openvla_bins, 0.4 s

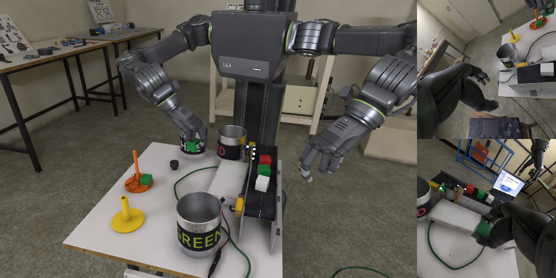R -41 8 725, 7 80 60, 86 25 -44, 25, tips 13 19 104, 20 57 106, 5 57 105, -9 35 47, -18 35 43. L 216 64 499, -2 87 48, 93 -16 32, 44, tips 13 -11 104, 20 -68 106, 5 -68 105, -8 -34 55, -19 -34 49. Base. Camera 1196, 2 -87 -48

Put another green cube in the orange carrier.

72 134 113 127 138 134 34 128 128 128 128 128 128 128 128 128 128 128 128 128 128 128 128 128 128 128 128 128 141 128 128 128 128 128 128 128 128 128 128 128 128 128 128 128 128 128 128
